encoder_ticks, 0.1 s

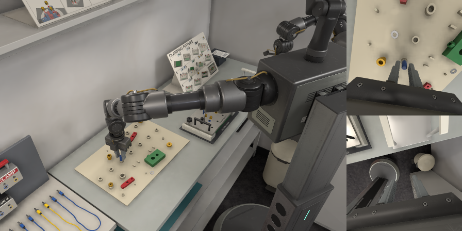R joints 107 37 -116 127 -70 2 -33, 428 -252 200, 0 0 -100, 50 -87 0, 44. L joints 86 75 -121 76 -56 7 -137, 385 667 48, 0 0 -100, -77 -64 0, 23. Torso joints 857. Base. Camera -552 832 1043, 70 -33 -63, -43 -90 0
3271,2472,729,3489,1253,2075,1669,44,3028,2905,671,2908,1412,2128,488,23,857,0,0,2048

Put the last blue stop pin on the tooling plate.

3271,2472,729,3489,1253,2075,1669,44,3029,2906,671,2911,1411,2127,489,0,857,0,0,2048
